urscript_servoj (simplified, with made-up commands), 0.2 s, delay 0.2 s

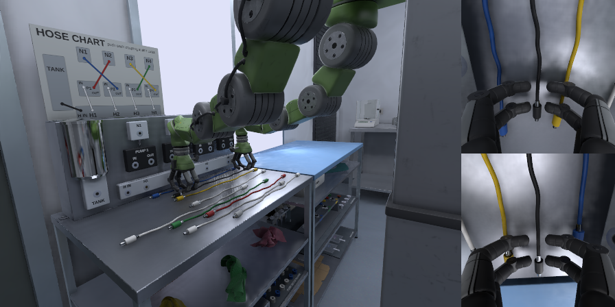R joints 20 33 27 34 141 114 126, 610 -396 858, -1 -2 -100, 100 -6 0, 22, tips 19 -20 131, 18 18 130, -18 18 130, -18 -18 130. L joints -21 34 31 27 35 -112 60, 612 1 860, 0 3 -100, -100 -5 0, 21, tips 18 19 131, 18 -18 130, -18 -18 130, -18 18 131. Torso joints 737. Base. Camera -96 548 1163, 63 -75 -18, -77 -63 -5
right: servoj([0.3470, 0.5740, 0.4644, 0.5987, 2.4564, 1.9983, 2.1934])
right: rq_move(211)
right: set_thumb([0.019, -0.020, 0.131])
right: set_index([0.018, 0.018, 0.130])
right: set_middle([-0.018, 0.018, 0.130])
right: set_ring([-0.018, -0.018, 0.130])
left: servoj([-0.3642, 0.5915, 0.5328, 0.4651, 0.6120, -1.9521, 1.0551])
left: rq_move(212)
left: set_thumb([0.018, 0.019, 0.131])
left: set_index([0.018, -0.018, 0.130])
left: set_middle([-0.018, -0.018, 0.130])
left: set_ring([-0.018, 0.018, 0.131])
set_torso([0.737])
set_base([0.000, 0.000, 0.0000])

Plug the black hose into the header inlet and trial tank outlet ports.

right: servoj([0.3484, 0.5850, 0.4267, 0.5963, 2.4808, 1.9529, 2.2165])
right: rq_move(219)
right: set_thumb([0.019, -0.018, 0.131])
right: set_index([0.018, 0.016, 0.130])
right: set_middle([-0.018, 0.016, 0.130])
right: set_ring([-0.018, -0.016, 0.130])
left: servoj([-0.3643, 0.6042, 0.4922, 0.4607, 0.5872, -1.9034, 1.0309])
left: rq_move(219)
left: set_thumb([0.018, 0.018, 0.131])
left: set_index([0.018, -0.016, 0.130])
left: set_middle([-0.018, -0.016, 0.130])
left: set_ring([-0.018, 0.015, 0.130])
